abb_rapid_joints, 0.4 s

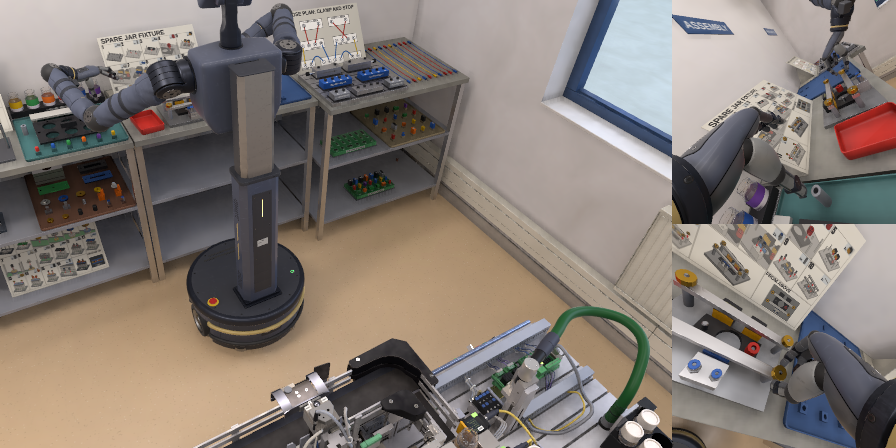R joints 97 27 -121 125 -138 77 -63, 454 -80 87, 0 0 -100, 100 -10 0, 14, tips 17 27 125, 15 67 125, 6 45 69, -10 42 62, -22 41 56. L joints 39 39 -6 63 101 -92 -76, 582 329 143, 15 -48 -86, -25 83 -50, 96, tips 15 12 123, 21 -106 124, 4 -106 125, -13 -107 122, -28 -104 102. Torso joints 733. Base. Camera -1597 701 1247, 61 -45 -65, -53 -84 8
T_ROB_R: MoveAbsJ [97.4,27.4,-120.9,125.2,-138.0,77.4,-63.0], vmax, fine, tool0;
T_ROB_R: g_MoveTo 14.3;
T_ROB_R: Set_thumb [16.8,26.8,125.1];
T_ROB_R: Set_index [15.2,67.5,125.5];
T_ROB_R: Set_middle [6.5,44.8,69.0];
T_ROB_R: Set_ring [-9.8,42.2,61.8];
T_ROB_R: Set_little [-21.7,41.5,55.9];
T_ROB_L: MoveAbsJ [38.5,39.1,-5.5,62.7,101.5,-91.7,-76.3], vmax, fine, tool0;
T_ROB_L: g_MoveTo 96.0;
T_ROB_L: Set_thumb [15.0,12.0,123.1];
T_ROB_L: Set_index [21.1,-105.7,124.2];
T_ROB_L: Set_middle [4.0,-106.2,125.3];
T_ROB_L: Set_ring [-12.5,-106.9,121.5];
T_ROB_L: Set_little [-28.1,-104.4,102.2];
Set_torso [732.5];
Set_base [0.0,0.0,0.0];

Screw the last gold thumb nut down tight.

T_ROB_R: MoveAbsJ [97.4,27.3,-120.8,125.2,-137.9,77.4,-63.0], vmax, fine, tool0;
T_ROB_R: g_MoveTo 8.3;
T_ROB_R: Set_thumb [-2.1,32.2,125.1];
T_ROB_R: Set_index [32.3,62.5,125.6];
T_ROB_R: Set_middle [6.5,44.7,68.2];
T_ROB_R: Set_ring [-9.8,42.2,61.9];
T_ROB_R: Set_little [-21.6,41.5,55.9];
